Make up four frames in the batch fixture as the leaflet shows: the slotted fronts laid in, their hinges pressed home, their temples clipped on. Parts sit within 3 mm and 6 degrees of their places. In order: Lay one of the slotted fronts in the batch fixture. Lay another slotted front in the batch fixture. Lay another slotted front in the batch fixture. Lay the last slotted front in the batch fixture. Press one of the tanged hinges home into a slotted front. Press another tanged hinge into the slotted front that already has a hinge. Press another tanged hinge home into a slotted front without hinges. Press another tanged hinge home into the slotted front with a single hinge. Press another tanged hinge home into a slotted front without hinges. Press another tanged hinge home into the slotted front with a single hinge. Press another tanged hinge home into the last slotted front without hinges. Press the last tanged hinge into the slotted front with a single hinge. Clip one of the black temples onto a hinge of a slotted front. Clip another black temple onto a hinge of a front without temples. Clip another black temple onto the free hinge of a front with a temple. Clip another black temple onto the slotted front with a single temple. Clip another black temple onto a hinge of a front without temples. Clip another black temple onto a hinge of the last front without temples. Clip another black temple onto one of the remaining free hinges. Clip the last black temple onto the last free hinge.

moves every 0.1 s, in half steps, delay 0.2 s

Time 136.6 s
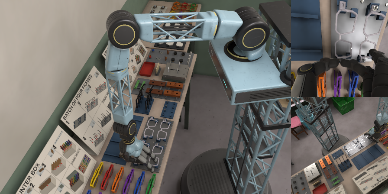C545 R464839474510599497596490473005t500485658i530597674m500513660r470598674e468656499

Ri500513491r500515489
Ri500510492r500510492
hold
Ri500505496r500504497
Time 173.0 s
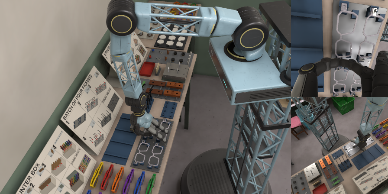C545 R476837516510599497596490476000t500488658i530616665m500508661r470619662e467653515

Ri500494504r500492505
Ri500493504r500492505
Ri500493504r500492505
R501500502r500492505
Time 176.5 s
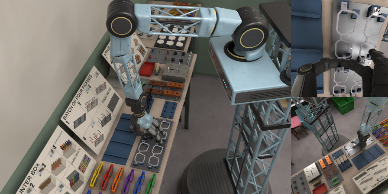C545 R476839516510599497596490476004t500485657i530599674m500512660r470598675e467654515

Ri500515489r500512491
Rt500499501i500512491r500512490
Rr500509493
hold
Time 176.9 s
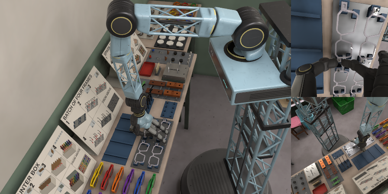C545 R476839516510599497596490476008t500484657i530620661m500515660r470618663e467654515

Ri500502498
R502496499
R502486499
R503476503
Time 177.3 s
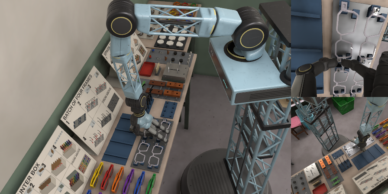C545 R476839516510599497596490476009t500483658i530623659m500515660r470625657e467654515

R504468507
R511470519
R519480537
R527492556
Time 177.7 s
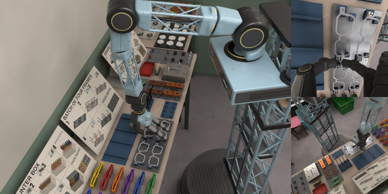C545 R477834517510599497596490476009t500483658i530623659m500515660r470625657e467650515

R536498569
R542500578
R544500584
R542500585
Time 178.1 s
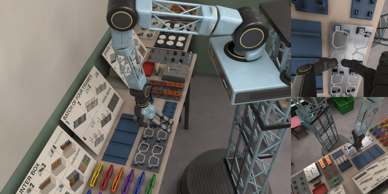C545 R483832529510599497596490476009t500483658i530623659m500515660r470625657e468648516

R542502588e495520531
R544504589e496522538
R546502592e497522545
R546498592500498500500e498520549
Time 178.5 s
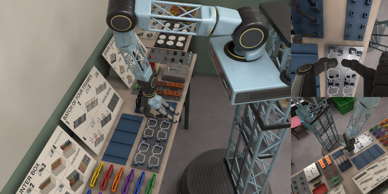C545 R491832546510599497596490476009t500483658i530623659m500515660r470625657e467652520

R542496594e499518557
R541500592e502520560
R548498610e506518585
R544500602e511506631
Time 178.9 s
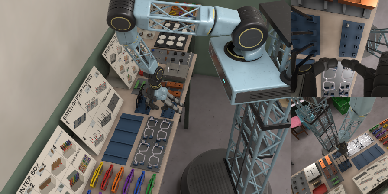C545 R499833560511599499598489481009t500483658i530623659m500515660r470625657e466656527

R539504581e511510594
R529512549e506520559
R520522523e501530528
R509530513e498534513
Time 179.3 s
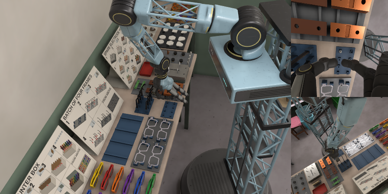C545 R508833580510599497597489477009t500483658i530623659m500515660r470625657e467660541

R504530507e497532503
R499520498e498520501
hold
R500502500
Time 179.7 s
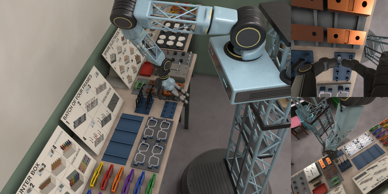C545 R510838583510599497597489477009t500483658i530623659m500515660r470625657e467666545

hold
hold
hold
hold
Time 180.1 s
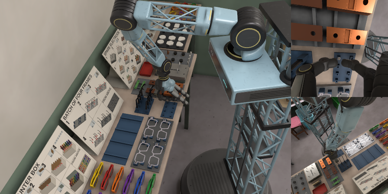C545 R510839582510599497597489477009t500483658i530623659m500515660r470625657e467667545

hold
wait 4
R502502499
R503504500
R501506502
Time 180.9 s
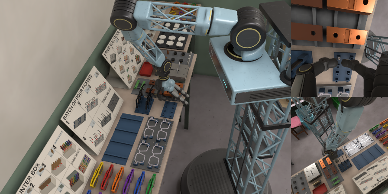C545 R510839582510599497597489477009t500483658i530623659m500515660r470625657e467667545

R498508501
R500508500
R500506500
hold
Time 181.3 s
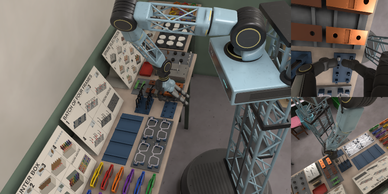C545 R510840583510599497597489477009t500483658i530623659m500515660r470625657e467668545

R500500500
hold
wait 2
Rt500504500i500502498m500497500
Rt500505500m500495500
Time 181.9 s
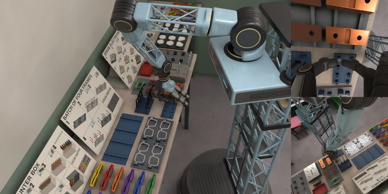C545 R510841582510599497597490477009t500483658i530623659m500515660r470625657e467669545

hold
Rt500504500m500495500
Rt500504500m500495500
Rt500500499m500499499
Rt500502498i500500499m500496497r500498502
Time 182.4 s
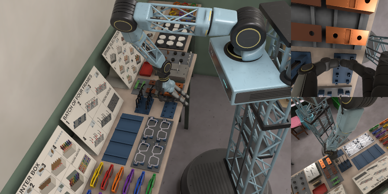C545 R510841582510599497597489477000t500488658i530622659m500510660r470625657e467669545

Rt500504497i500495504m500494496r500493506
Rt500504498i500492506r500491508
Ri500493505r500491507
Ri500495503r500492506
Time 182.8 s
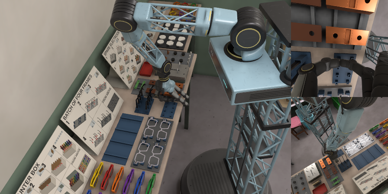C545 R510841582510599497597489477000t500489657i530619662m500509659r470623659e467669545

Ri500499501r500492505
Ri500501499
hold
Rr500503498
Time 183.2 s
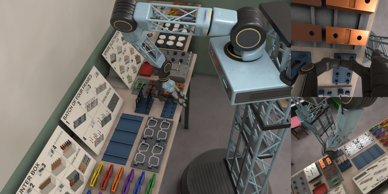C545 R510841582510599497597490477000t500489658i530606672m500509659r470608670e467669545

Ri500503498
hold
hold
hold
hold
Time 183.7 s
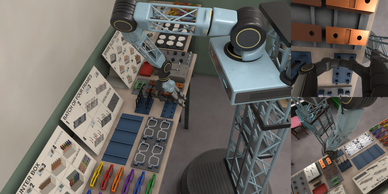C545 R510841582510599497597490477000t500489658i530604673m500509659r470604673e467669545

R500502500
Rt500505498m500492497
R503504500m500492496
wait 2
Rt500505497
hold
R500502500
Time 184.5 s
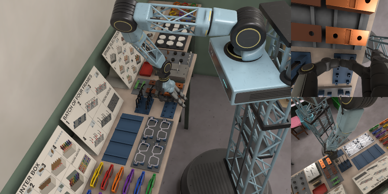C545 R510841583510599497597490477000t500489658i530604673m500508660r470605672e467669545

hold
hold
hold
hold
hold
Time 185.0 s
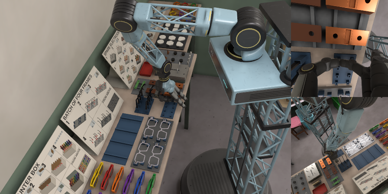C545 R510841583510599497597490477000t500489658i530605673m500508659r470605672e467669545

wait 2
R502494499
R502486499
R500474497
R496468495
R487472482
R477484464
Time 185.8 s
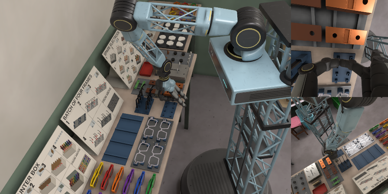C545 R510839582510599497597490477000t500489658i530605673m500508659r470605672e467667545

R461492446
R453494437
R448496431
R444496427500502500500
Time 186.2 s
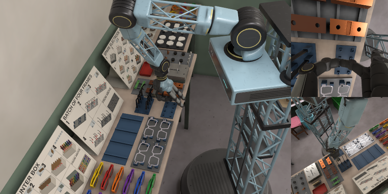C545 R506835576510599497597490477000t500489658i530605672m500508659r470605672e467661540

R445498428e501474470
R430498423e502468469
R430498426e505462485
R446506423e505472493
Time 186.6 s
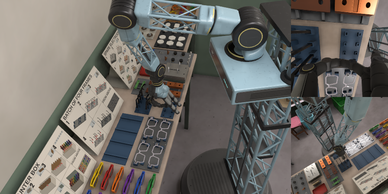C545 R498834564507600495596492473000t500490658i530605672m500509660r470605672e466658532

R441508414e504474483
R495502494500500500500e501500507 B500500500
Re500500516
hold
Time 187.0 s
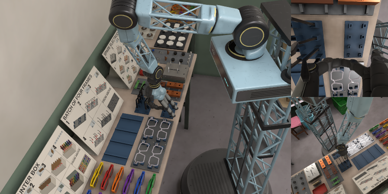C545 R494834562506600497594494468000t500494659i530605672m500512661r470605672e467656528

hold
R500500494m500493496r500503498
R500502497505492493500
hold
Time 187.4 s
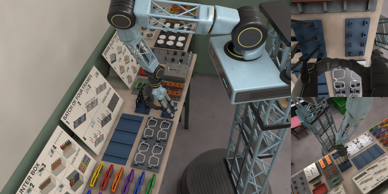C545 R493834561502600493593496464000t500490658i530605672m500509660r470605672e466657532

R502500499
R500500497
hold
R499500496
